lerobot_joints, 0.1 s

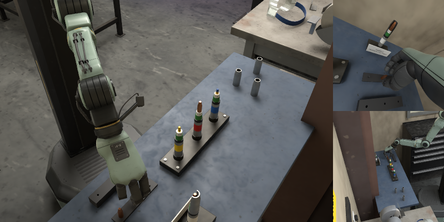R joints 18 16 73 6 -53 -10, 672 -152 60, 0 0 -100, 99 -17 0, 25, tips 19 34 149, 30 78 150, 8 78 150, -13 48 80. Torso joints 844. Base. Camera 1077 -351 767, -57 43 -70, 60 80 0
{"j1.pos": 17.9, "j2.pos": 16.2, "j3.pos": 73.4, "j4.pos": 6.2, "j5.pos": -53.1, "j6.pos": -10.0, "grip.pos": 22, "thumb_x.pos": 19.3, "thumb_y.pos": 34.1, "thumb_z.pos": 148.7, "index_x.pos": 30.4, "index_y.pos": 78.0, "index_z.pos": 149.9, "middle_x.pos": 8.4, "middle_y.pos": 78.5, "middle_z.pos": 150.1, "ring_x.pos": -13.2, "ring_y.pos": 48.4, "ring_z.pos": 79.8, "t1.pos": 844.1, "forward.pos": 0.0, "left.pos": 0.0, "turn_left.pos": 0.0}

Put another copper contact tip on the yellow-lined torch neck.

{"j1.pos": 17.8, "j2.pos": 16.7, "j3.pos": 69.6, "j4.pos": 6.4, "j5.pos": -49.7, "j6.pos": -10.4, "grip.pos": 21, "thumb_x.pos": 19.4, "thumb_y.pos": 34.1, "thumb_z.pos": 148.7, "index_x.pos": 30.8, "index_y.pos": 77.4, "index_z.pos": 150.4, "middle_x.pos": 8.4, "middle_y.pos": 77.5, "middle_z.pos": 150.1, "ring_x.pos": -13.2, "ring_y.pos": 48.4, "ring_z.pos": 79.9, "t1.pos": 844.1, "forward.pos": 0.0, "left.pos": 0.0, "turn_left.pos": 0.0}
